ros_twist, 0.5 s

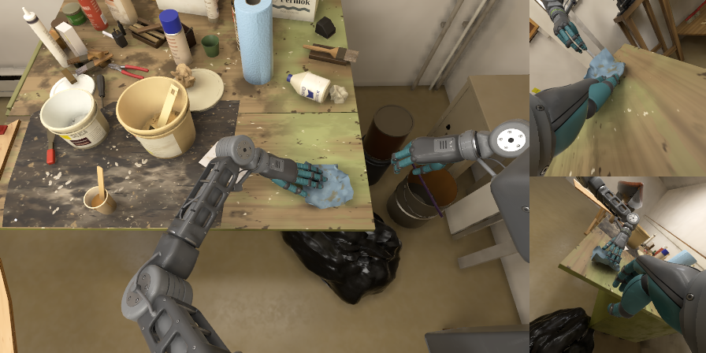R 473 -164 884, 15 15 -98, 28 94 19, 34, tips 15 22 124, 24 71 125, 6 71 126, -10 40 66. L 525 135 773, 8 -12 -99, 21 97 -10, 33, tips 55 -104 75, 26 -146 94, 3 -157 97, -18 -144 97. Base. Camera 145 215 1587, 46 -3 -89, -13 -99 -4

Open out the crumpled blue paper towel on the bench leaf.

right_twist: {linear: {x: 0.013, y: -0.002, z: 0.004}, angular: {x: -0.15, y: 0.05, z: 0.16}}
right_gripper: {position: 0.034}
right_thumb: {thumb_x: 0.000, thumb_y: 0.000, thumb_z: 0.000}
right_index: {index_x: 0.000, index_y: 0.000, index_z: 0.000}
right_middle: {middle_x: 0.000, middle_y: 0.000, middle_z: 0.000}
right_ring: {ring_x: 0.000, ring_y: 0.000, ring_z: 0.000}
left_twist: {linear: {x: 0.002, y: 0.027, z: -0.044}, angular: {x: 0.00, y: 0.00, z: 0.01}}
left_gripper: {position: 0.022}
left_thumb: {thumb_x: 0.000, thumb_y: 0.000, thumb_z: 0.000}
left_index: {index_x: 0.002, index_y: 0.007, index_z: 0.006}
left_middle: {middle_x: 0.003, middle_y: 0.002, middle_z: 0.003}
left_ring: {ring_x: 0.001, ring_y: -0.003, ring_z: -0.003}
cmd_vel: {linear: {x: 0.000, y: 0.000}, angular: {z: 0.000}}
